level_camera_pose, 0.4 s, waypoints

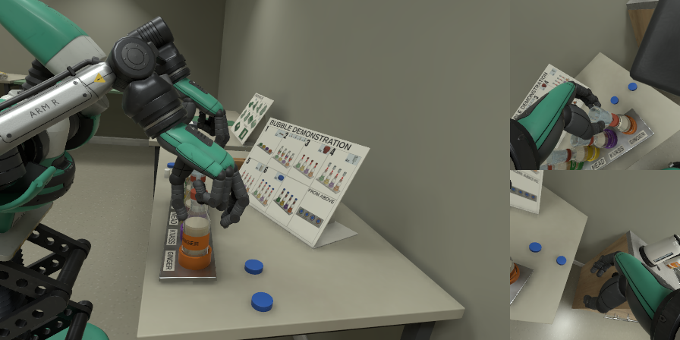R -48 213 436, 0 100 0, 100 0 3, 47, tips 15 15 124, 24 78 125, 6 78 125, -10 40 66, -21 39 59. L -85 169 623, 0 100 0, -100 0 -6, 26, tips 15 -25 124, 23 -65 125, 6 -66 126, -10 -43 56, -22 -42 51. Base. Camera 1231, 4 30 95, 99 -12 0
R488553359500600500600500503047t500500500i500500500m500500500r500500500l500500500 L479542406500600500400500494026t500500500i500500500m500500500r500500500l500500500 B500500500

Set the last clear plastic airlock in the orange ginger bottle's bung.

R488553359500600500600500503048t500499500i500501500m500501500l500500499 L479543406500600500400500494011t502485496i499506498m500509497l501500500
